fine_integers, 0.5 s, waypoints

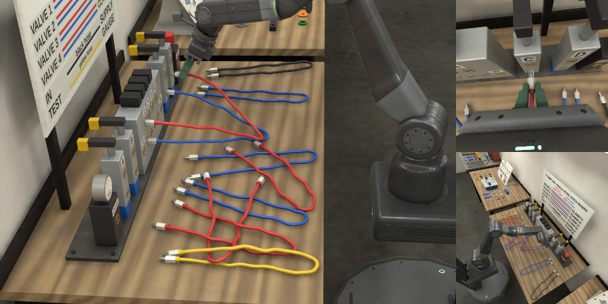R 703 -196 131, 50 1 -87, 1 -100 0, 13. Base. Camera 302 1563 1025, 13 -83 -54, -99 -13 -5
70267,-19650,13137,-30304,-135,-8092,1286,0,0,0

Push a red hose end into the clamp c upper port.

70847,-19606,13029,-30248,-256,-8197,1,-4,-3,0
